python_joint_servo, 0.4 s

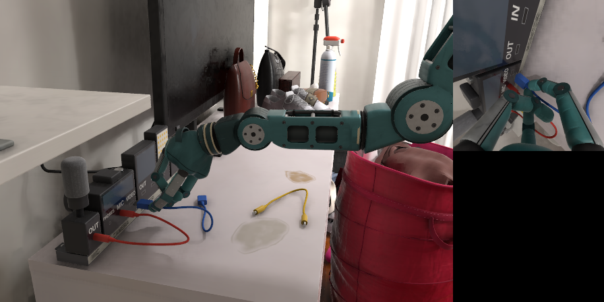R joints 29 19 69 -1 -14 -161, 608 -262 51, 58 -9 -81, -60 62 -51, 16, tips 0 29 106, 7 4 148, -10 6 150. Torso joints 705. Base. Camera 688 456 405, -28 -90 -33, -96 30 0
arm.servo_j([0.511, 0.325, 1.202, -0.012, -0.253, -2.802])
arm.gripper.move(0.016)
arm.move_thumb(0.000, 0.029, 0.106)
arm.move_index(0.007, 0.004, 0.148)
arm.move_middle(-0.010, 0.006, 0.150)
torso.move(0.705)
base.move(0.000, 0.000, 0.000)

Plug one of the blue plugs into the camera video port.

arm.servo_j([0.511, 0.359, 1.147, -0.015, -0.232, -2.799])
arm.gripper.move(0.001)
arm.move_thumb(0.000, 0.029, 0.105)
arm.move_index(-0.004, -0.002, 0.141)
arm.move_middle(0.003, -0.001, 0.142)
base.move(0.000, 0.000, -0.001)
